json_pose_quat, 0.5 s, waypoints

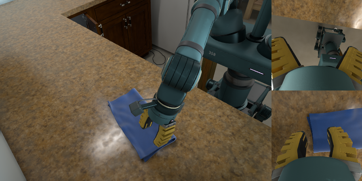R 769 24 91, 34 -13 -93, -19 -98 7, 42. L 475 278 228, 0 0 -100, 0 -100 0, 87. Camera 974 227 550, -44 -55 -71, -72 69 -9
{"right": {"position": [0.769, 0.024, 0.091], "rotation": [0.051, 0.979, -0.087, 0.179], "gripper": 0.042}, "left": {"position": [0.475, 0.278, 0.228], "rotation": [0.000, -1.000, 0.000, 0.000], "gripper": 0.087}}

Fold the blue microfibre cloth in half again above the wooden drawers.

{"right": {"position": [0.771, 0.035, 0.093], "rotation": [0.054, 0.971, -0.137, 0.190], "gripper": 0.046}}
